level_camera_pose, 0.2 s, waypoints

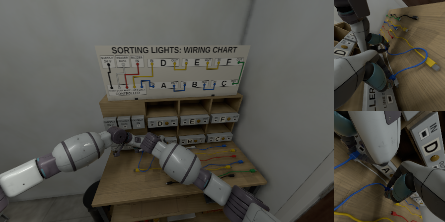R -13 632 594, 38 92 8, 4 -11 99, 2, tips 22 42 153, 24 74 155, 9 56 78. L -167 636 616, -5 88 46, -99 0 -12, 2, tips 22 -42 153, 24 -73 156, 9 -56 78. Base. Head 0 29. Camera 695, 0 48 88, 100 0 0
R497658398538592508504489599002t500500500i500500500m500500500 L458659404495588546401500488002t500500500i500500500m500500500 B500500500 E500500

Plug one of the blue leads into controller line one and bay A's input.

R497658398538592508504489599000t502511497i502490497 L458659405495588546401501487000t502488496i502513496
